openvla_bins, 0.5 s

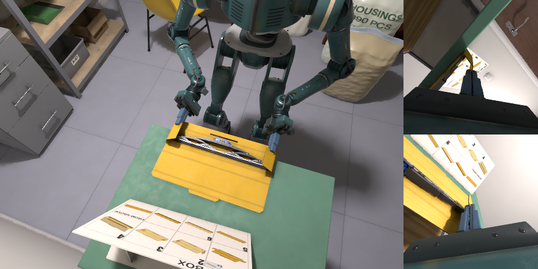R -88 -45 978, -34 83 -45, -53 -56 -64, 1. L 252 53 909, -33 83 -45, 46 -27 -85, 1. Base. Camera 871, -4 -49 -87

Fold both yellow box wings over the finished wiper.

130 130 132 149 79 154 0 127 130 132 108 178 102 2 128 128 128
